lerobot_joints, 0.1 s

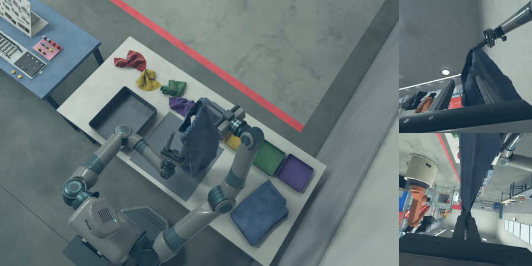R joints 115 18 -41 43 114 -88 148, 696 -68 1834, 18 93 -31, -98 18 -3, 5. L joints 67 14 -91 112 100 97 -105, 595 -4 1502, 55 8 83, 15 -99 0, 66. Torso joints 940. Base. Camera 205 -327 2976, 30 16 -94, 59 -80 5
{"right_j1.pos": 114.9, "right_j2.pos": 17.9, "right_j3.pos": -40.6, "right_j4.pos": 42.7, "right_j5.pos": 113.6, "right_j6.pos": -88.5, "right_j7.pos": 148.4, "right_grip.pos": 4, "left_j1.pos": 67.4, "left_j2.pos": 14.4, "left_j3.pos": -91.1, "left_j4.pos": 112.2, "left_j5.pos": 99.7, "left_j6.pos": 97.1, "left_j7.pos": -104.7, "left_grip.pos": 51, "t1.pos": 940.3, "forward.pos": 0.0, "left.pos": 0.0, "turn_left.pos": 0.0}

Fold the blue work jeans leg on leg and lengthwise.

{"right_j1.pos": 114.9, "right_j2.pos": 18.0, "right_j3.pos": -40.5, "right_j4.pos": 43.0, "right_j5.pos": 113.7, "right_j6.pos": -88.3, "right_j7.pos": 148.6, "right_grip.pos": 5, "left_j1.pos": 67.4, "left_j2.pos": 14.4, "left_j3.pos": -91.2, "left_j4.pos": 112.3, "left_j5.pos": 99.7, "left_j6.pos": 97.2, "left_j7.pos": -104.8, "left_grip.pos": 51, "t1.pos": 940.5, "forward.pos": 0.0, "left.pos": -0.2, "turn_left.pos": 0.0}
